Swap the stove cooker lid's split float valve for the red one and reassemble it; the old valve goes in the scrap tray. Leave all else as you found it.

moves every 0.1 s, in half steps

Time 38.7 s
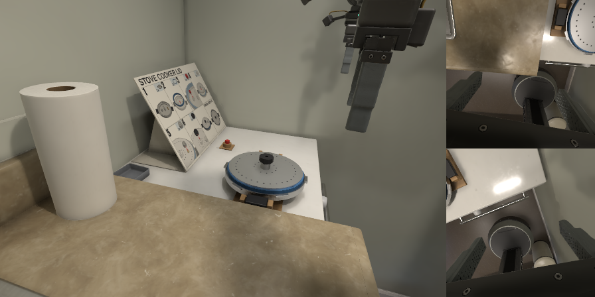C526 R600528461500600500542500591110e628429413 L546527332500600500542500591110e569448277

R500500500500500500460 L500500500500500500460
R500498500500500500460 L505500505500504500460
R500494500500500500460 L514500513500512500460e500490508
R500490500500500500460 L523500525500520500467e503480518
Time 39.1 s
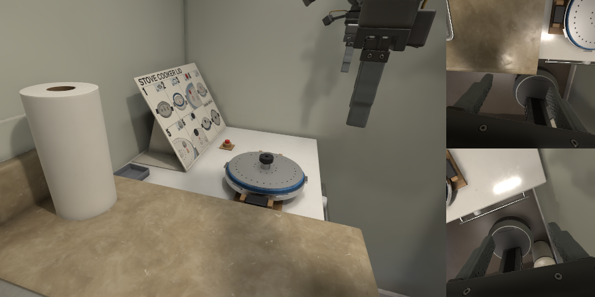C526 R599528461500600500542500591073e628429413 L548527333500600500546500589073e569447278

R502486501500500500460e507486502 L530498535500528500500e503472526
R502486501500500500460 L538498540500532500500e504470532
R501482502500500500460 L538498542500534500500e505468534
R500500500500500500471 L500500500500500500500e500500500
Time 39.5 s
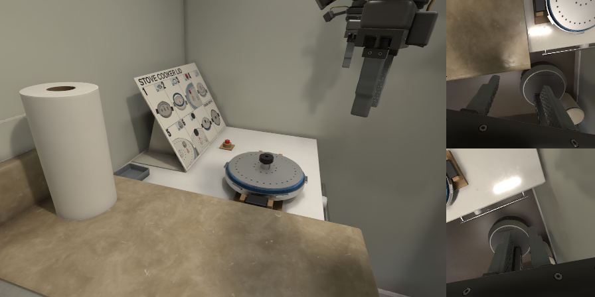C526 R600525461500600500542500591015e629427413 L555527341500600500564500577062e570442284

R500504500
hold
hold
L502500499
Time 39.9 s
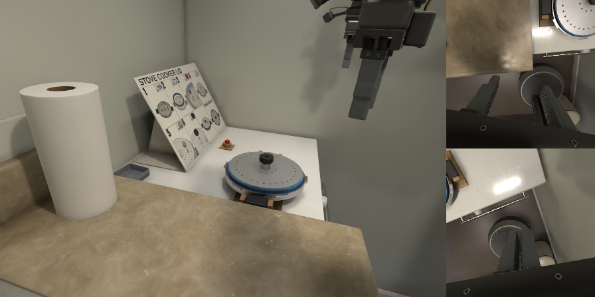C526 R599526460500600500542500591006e629427413 L551527337500600500557500582062e570443282

hold
L508498508500504500500
L514498515500512500500e501490512
L523500523500522500500e504480522
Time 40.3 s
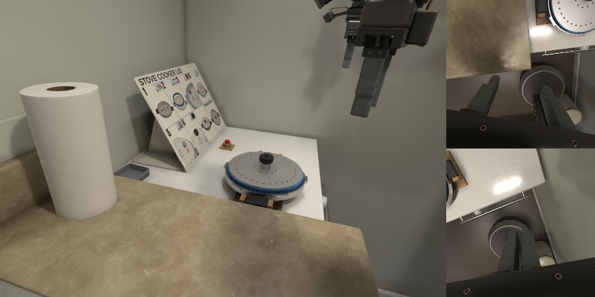C526 R600526461500600500542500591006e629427413 L554526339500600500561500579062e570443283

L532500533500530500500e506470531
L538498542500534500500e508466539
L541496545500536500500
L541498543500536500500
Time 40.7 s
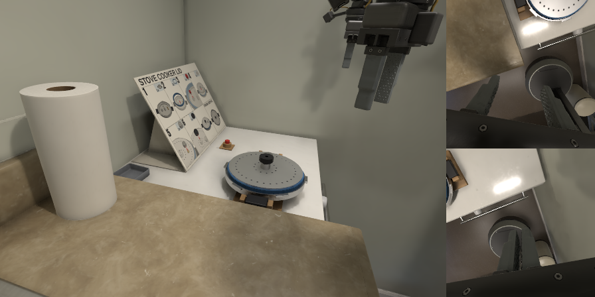C526 R600526461500600500542500591006e629427413 L561526347500600500578500563062e571437290

L540500541500536500500e504488538
L538500542500536500500
L536500542500536500500
L539498543500536500500
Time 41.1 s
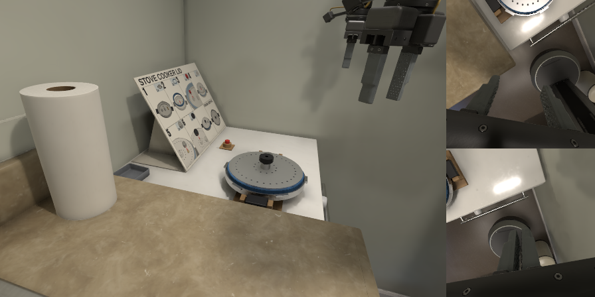C526 R600526461500600500542500591006e629427413 L568526355500600500591500542062e572435297

L541500543500536500500
L541498543500536500500
L540498541502536499500
L540498541500536500500
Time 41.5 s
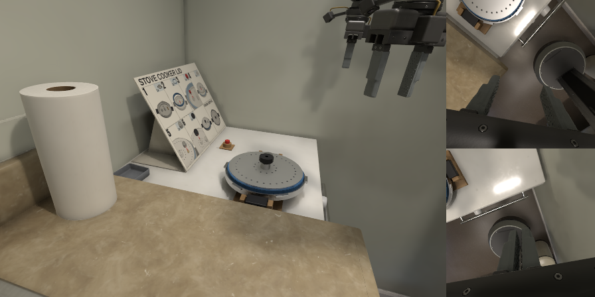C526 R600526461500600500542500591006e629427413 L575526363500600500598500521062e573434305

L540500541500536500500e514490546
L540500541499536498500
L540500541499536498500
L539500543500536500500
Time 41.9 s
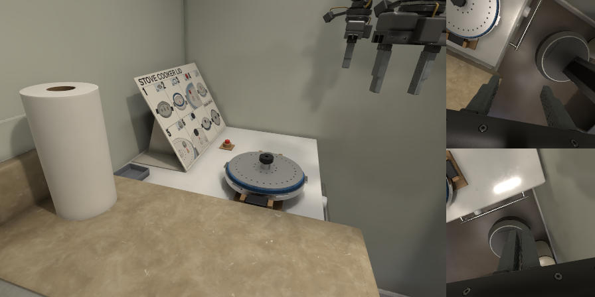C526 R600526461500600500542500591006e629427413 L584526372500600500600500494062e576433314

L539500543500536500500
L536500540502534499500
L535500536502530499500
L529500530500524500500
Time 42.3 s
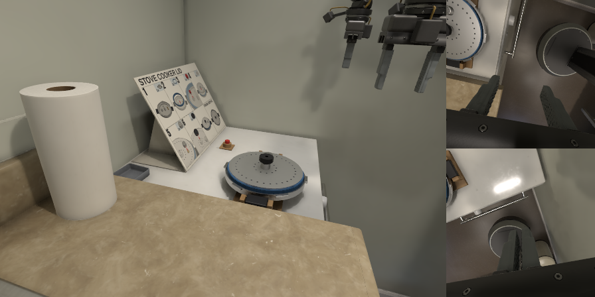C526 R600526461500600500542500591006e629427413 L591526379500600500596500472062e579432323

L521498523500518500500
L512498513500512500500
hold
hold
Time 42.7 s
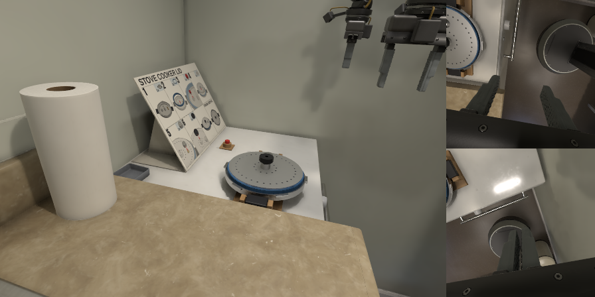C526 R600526461500600500542500591006e629427413 L593526382500600500594500465062e581432326

hold
hold
hold
B503500500
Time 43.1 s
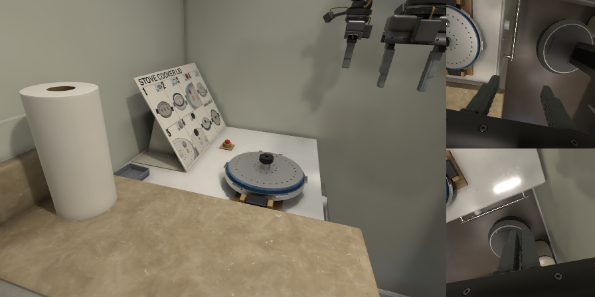C526 R600526461500600500542500591006e629427413 L593526382500600500594500465062e581432326

B512500501
B524500503
B536500504
B546500505
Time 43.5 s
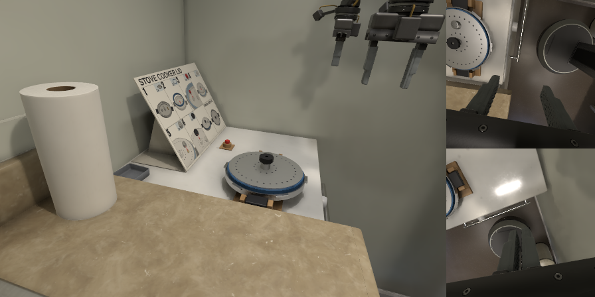C526 R589525465500600500541500591006e620427416 L583526385500600500594500466062e572432329

B552500505
B558500506
B561500507
B561501507
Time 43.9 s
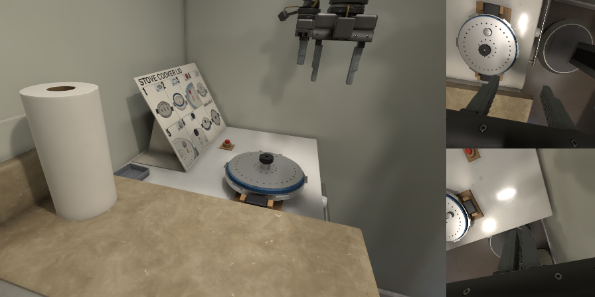C526 R563526473500600500539500592006e597427425 L559526394500600500595500468062e550432337

B558501507
B553500505
B546500503
B537500503
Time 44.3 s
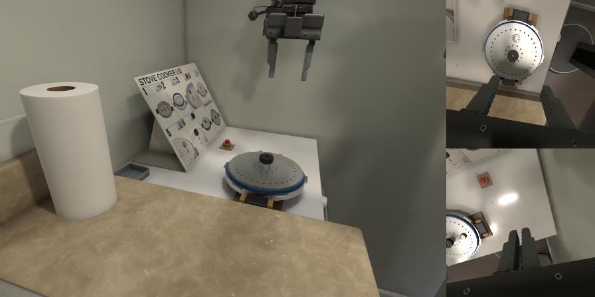C526 R541526480501600500538500593006e575427432 L537527400501600500595499469062e530432344

B525500503
B513500501
hold
hold
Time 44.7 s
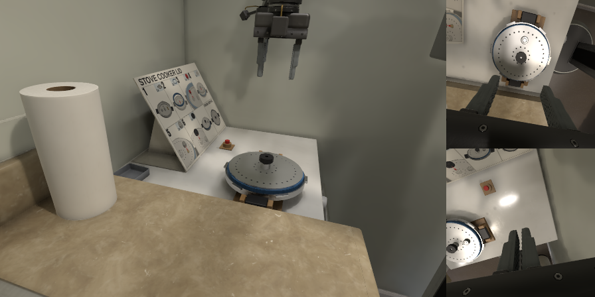C526 R536526481500600500538500593006e568427435 L533526402500600500595500469062e523432346

hold
hold
hold
hold
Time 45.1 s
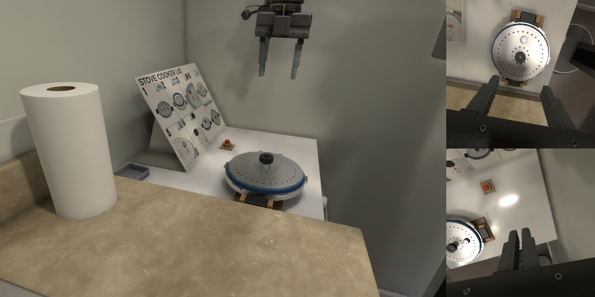C526 R537526482500600500538500593006e569427434 L533526402500600500595500469062e524432346

hold
hold
hold
hold
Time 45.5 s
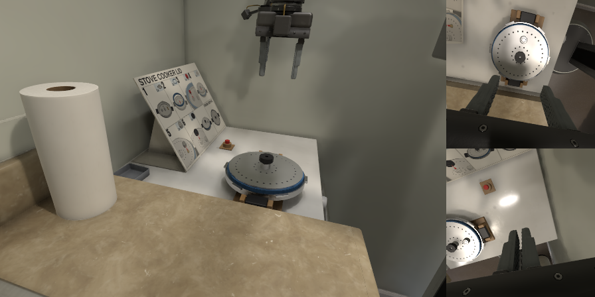C526 R537526481500600500538500593006e569427434 L534526402500600500595500469062e524432346

hold
R498504500 L498504500
R500514500e500514500 L500514500e500514500
R502526500e500528500 L502526500e500528500
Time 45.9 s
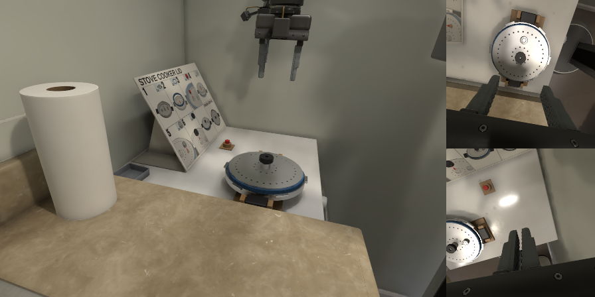C526 R537528481500600500538500593006e568428435 L534528402500600500595500469062e523433346

R502540500e500542500 L502540500e500542500
R500550500e498548500 L500550500e498550500
R498558500e496552501 L498556500e498552502
R498554500e498550500 L498554500e498550502
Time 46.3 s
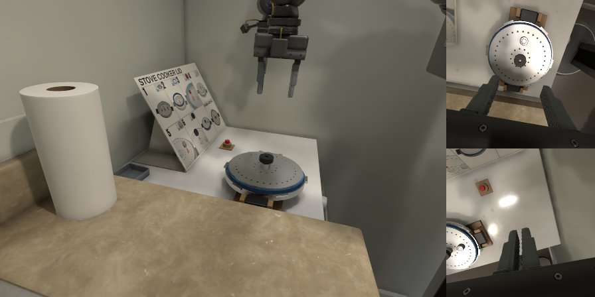C526 R537538481500600500538500593006e568437435 L534538402500600500595500469062e523442346

R500546500e500546500 L500546500e500546500
R502544500e500546500 L502544500e500546500
R502544500e500546500 L502544500e500546500
R500544500e500546500 L500546500e500546500
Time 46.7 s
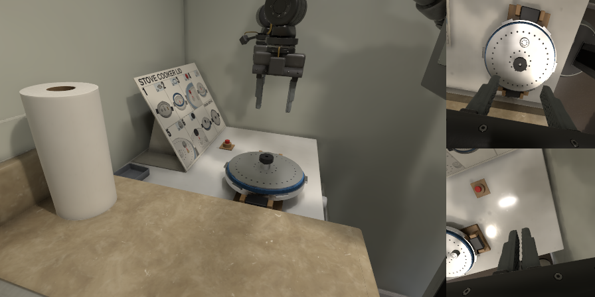C526 R537547481500600500538500593006e568447435 L534547402500600500595500469062e523451346

R500544500e500544500 L500546500e500544500
R500544500e500544500 L500544500e500542500
R500542500e500542500 L500540500e500542498
R502540500e500542500 L500540498e500542498
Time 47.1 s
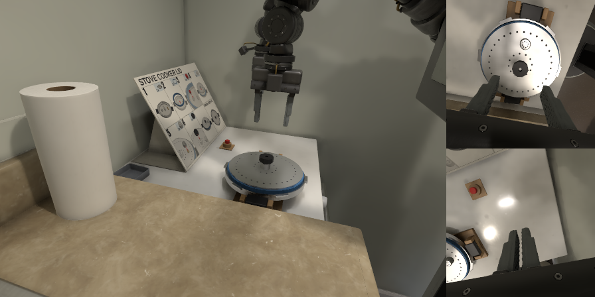C526 R537555481500600500538500593006e568455435 L534555402500600500595500469062e523460346

R502540500e502540500 L500540498e500542498
R500540500e502542500 L500542500e502542500
R500536498e504540499 L502536500e504540499
R500524500e504528499 L500524500e503526497
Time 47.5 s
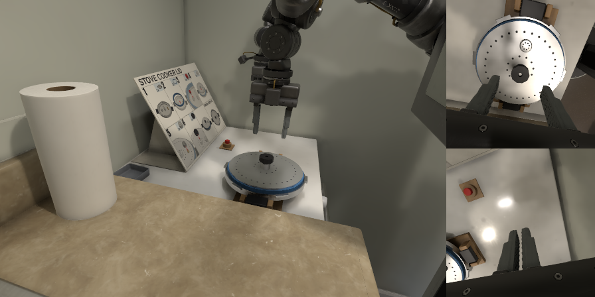C526 R537563481500600500538500593006e568463435 L534563402500600500595500469062e523468346

hold
hold
L502500500
hold
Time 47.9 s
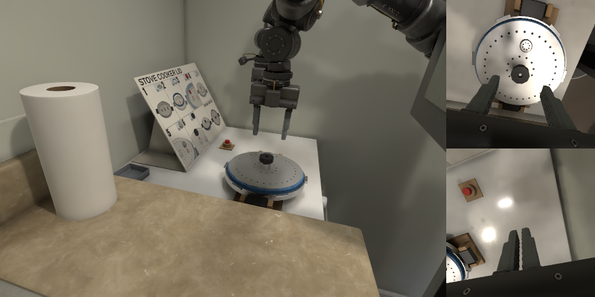C526 R537563481500600500538500593006e569465434 L534563402500600500595500469062e524469346

hold
L500506500500508500486
L502510498500516500500
L502514498500526500500
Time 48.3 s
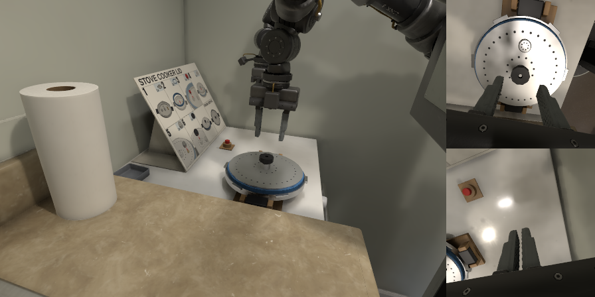C526 R537563481500600500538500593006e569465435 L534565401500600500593500463047e524470346

L500518498500532500500
L500520498500534500500
L500520498500536500500
L499520496500536500500
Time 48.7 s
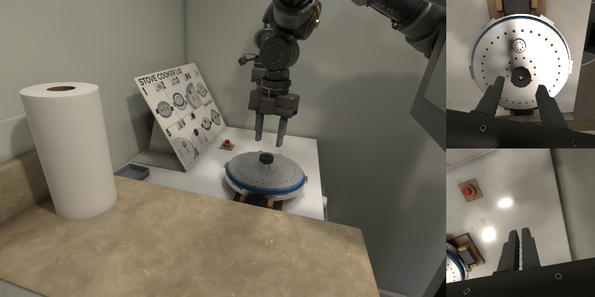C526 R537563481500600500538500593006e569465435 L534568401500600500584500445048e523472347

L499520496500536500500
L499520496500534500500
L500520498500534500500
L500522498500536500500
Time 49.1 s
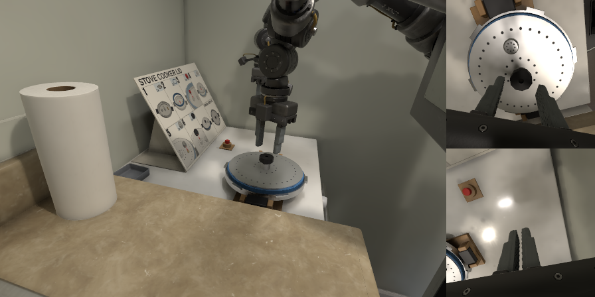C526 R537563481500600500538500593006e569465435 L533573401500600500566500425048e523473347

L502526498500536500500
L502530498500534500500e500510508
L502534498500528500500
L500530498500522500500
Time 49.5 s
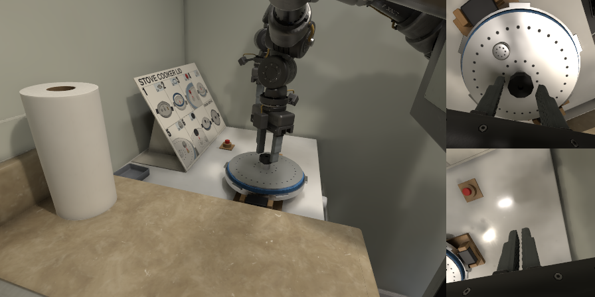C526 R537563481500600500538500593006e569465434 L533579400500600499548499412048e522476349

L500524500500516500500
L500512500
hold
L500500500
hold
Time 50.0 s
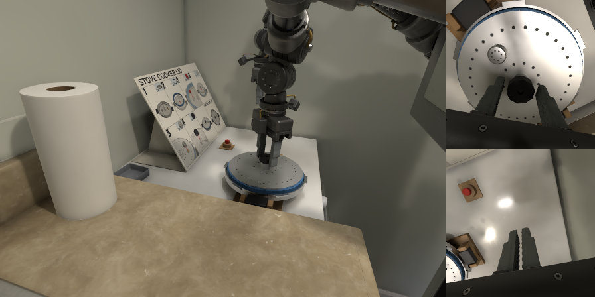C526 R537563481500600500538500593006e569465434 L533581400500600499543499410048e522478350

hold
L500500500502500500493
hold
hold
L502500500500500500493
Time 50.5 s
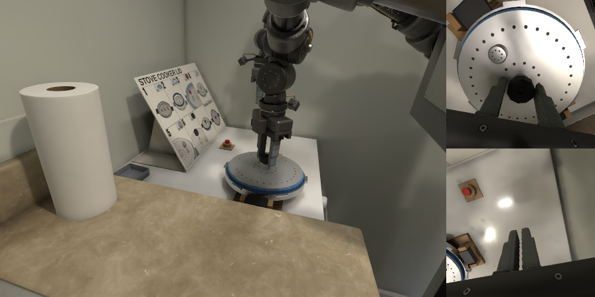C526 R537563481500600500538500593006e569465435 L533581400500600500543500410041e522478349

hold
L500500500500500500493
hold
L500500500500500500493
L500500500500500500504
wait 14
L500500500500494500500
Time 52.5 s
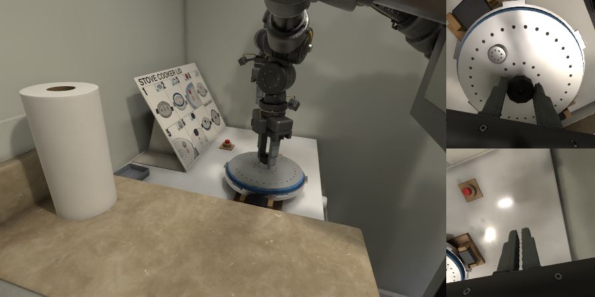C526 R537563481500600500538500593006e569465435 L533581400500600500543500410037e522478349

L500500500500480500500
L500500500500470500500
L500500500500466500500
L500500500500466500500
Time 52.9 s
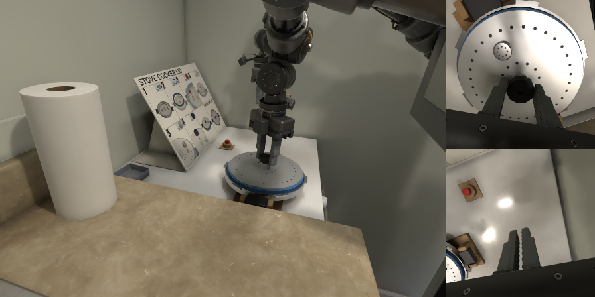C526 R537563481500600500538500593006e569465435 L533581400500600500560500420037e521479349

L500500500500464500500
L500500500500464500500
L500500500500466500500
L500500500498466500500
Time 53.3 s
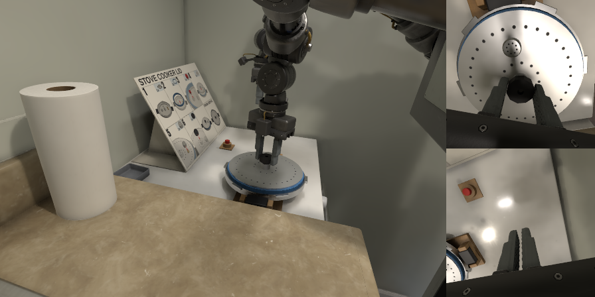C526 R537563481500600500538500593006e569465435 L533581400500600500577500436037e521481348

L500500500498466500500
L500500500500466500500
L500500500500466500500
L500500500500466500500
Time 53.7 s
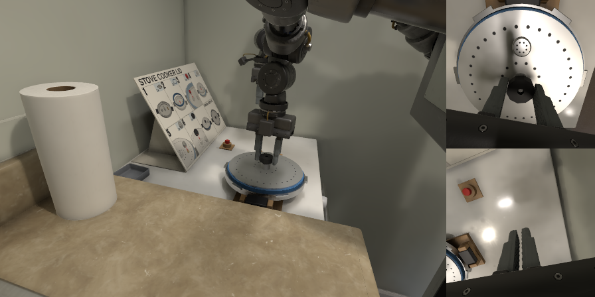C526 R537563481500600500538500593006e569465435 L533581400500600500589500455037e520482348

L500500500500466500500
L500500500500466500500
L500500500500466500500
L500500500500466500500
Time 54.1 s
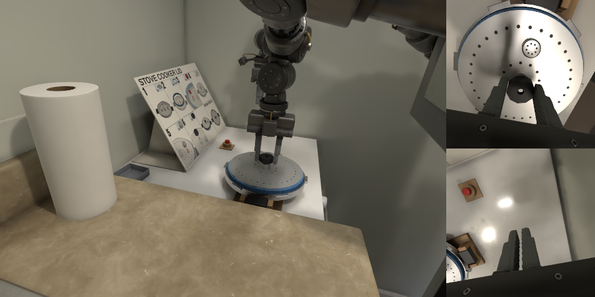C526 R537563481500600500538500593006e569465435 L533581400500600500597500477037e519484347

L500500500500466500500
L500500500500472500500
hold
hold
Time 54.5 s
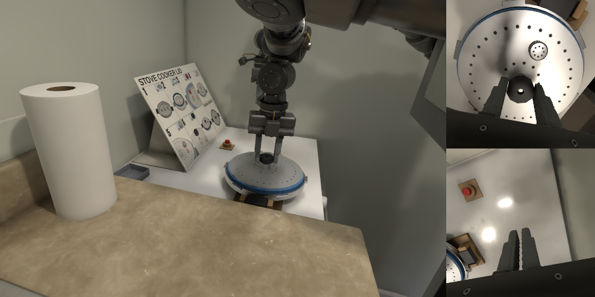C526 R537563481500600500538500593006e569465435 L533581400500600500600500492037e519485347

hold
L500500500500486500500
L500500500500462500500
L500500500500440500500
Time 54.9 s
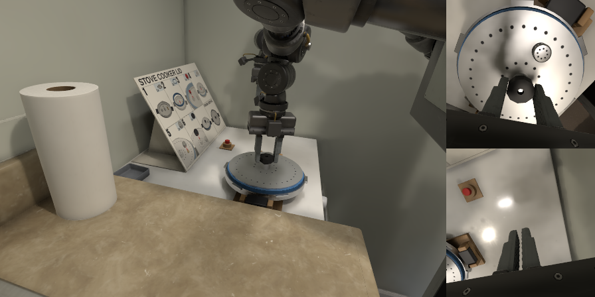C526 R537563481500600500538500593006e569465435 L533581400500600500600500508037e519486347

L500500500500432500500
L500500500500432500500
L500500500500432500500
L500500500500446500500
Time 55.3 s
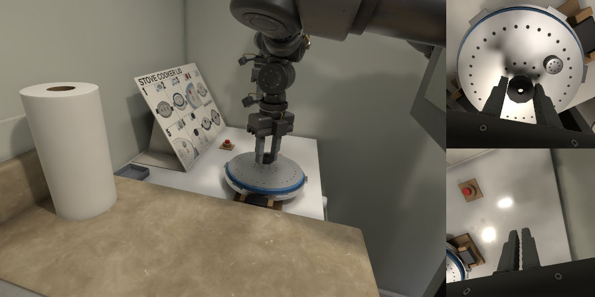C526 R537563481500600500538500593006e569465435 L533581400500600500586500551037e518489346

L500500500500470500500
L500500500500490500500
hold
hold
L500500500500500500520
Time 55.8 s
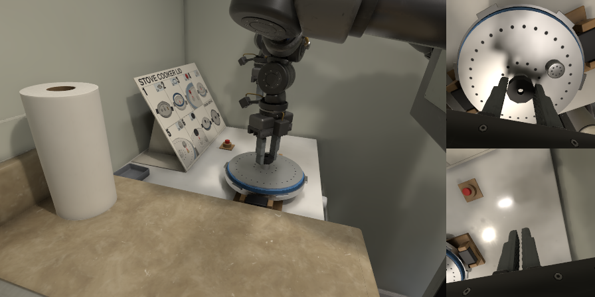C526 R537563481500600500538500593006e569465435 L533581400500600500581500558037e518490346

hold
hold
hold
hold
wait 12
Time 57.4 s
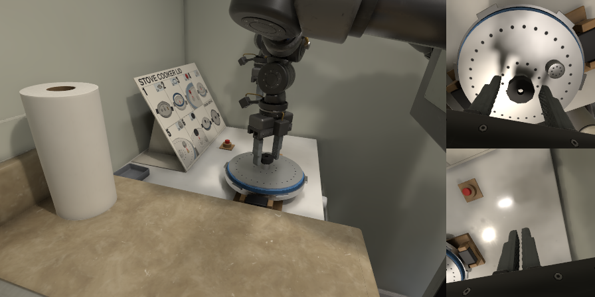C526 R537563481500600500538500593006e569465435 L533581400500600500581500558057e518490346

L500500500500514500500
L500500500500538500500
L500500500500560500500
L502498500500568500500
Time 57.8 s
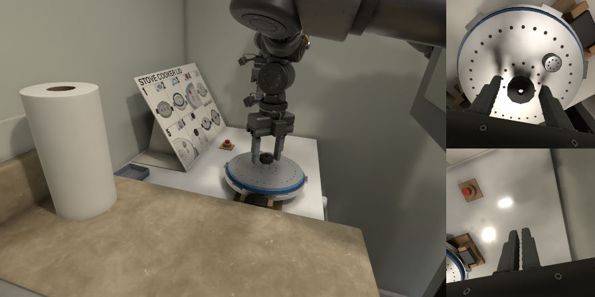C526 R537563481500600500538500593006e569465435 L533581400500600500594500534057e518489346

L502500500500568500500
L502500500500568500500
L500500500500568500500
L500498500500568500500
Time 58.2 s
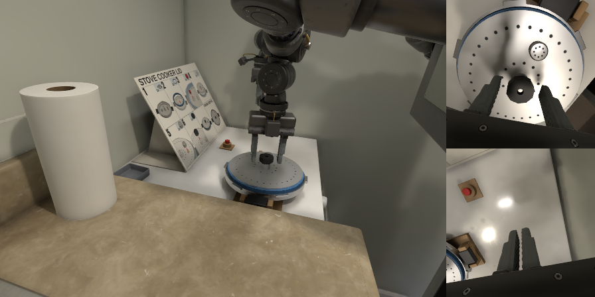C526 R537563481500600500538500593006e569465435 L533581400500600500599500488057e518487346

L500500498500568500500
L500500498500570500500
L500500500500568500500
L500500502500568500500
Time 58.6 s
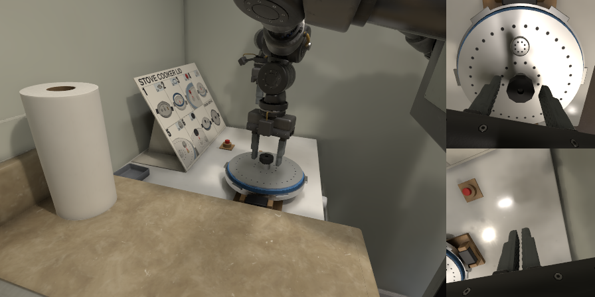C526 R537563481500600500538500593006e569465435 L533581400500600500583500445057e519486347

L500500502500568500500
L500500500500568500500
L500498500500568500500
L500498500500568500500
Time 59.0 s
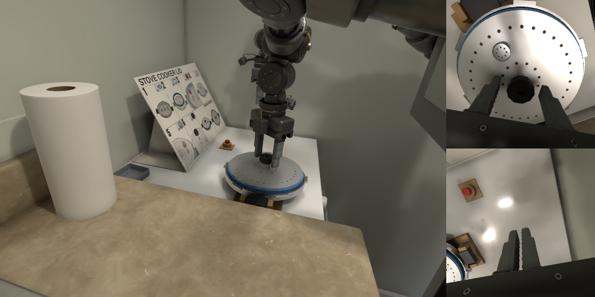C526 R537563481500600500538500593006e569465435 L533581400500600500550500413057e519484347

L500500500500568500500
L502500500500568500500
L502500500500568500500
L500500500500568500500
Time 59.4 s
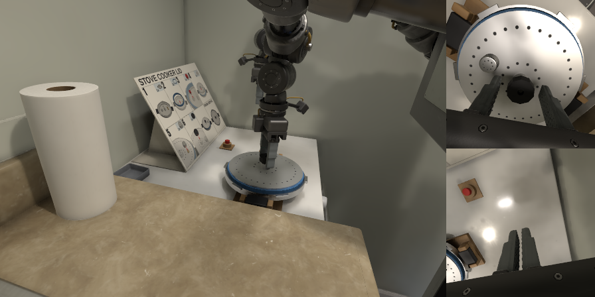C526 R537563481500600500538500593006e569465435 L533581400500600500505499400057e520482348

L498500498500568500500
L500498500500568500500
L500498500500568500500
L500500500500568500500
